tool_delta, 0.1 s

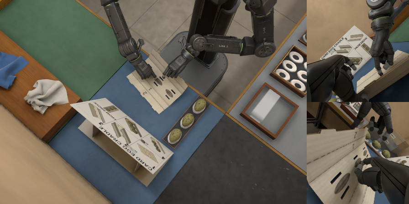R -23 1397 600, 2 100 -2, 73 -2 -69, 0, tips 28 66 79, 23 92 102, 5 34 54, -8 32 49, -18 31 46. L 79 1331 572, -32 90 -31, 64 44 62, 40, tips 12 -3 97, 13 -75 97, 5 -36 63, -9 -34 55, -18 -33 50. Base. Camera 1419, 1 95 31, 100 -1 0

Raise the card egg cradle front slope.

R504499512502500499500t500500500i504497500m500499500r500500500l500500500 L499510514500500500496t500497500i499500500m500500500r500500500l500500500 B500500500
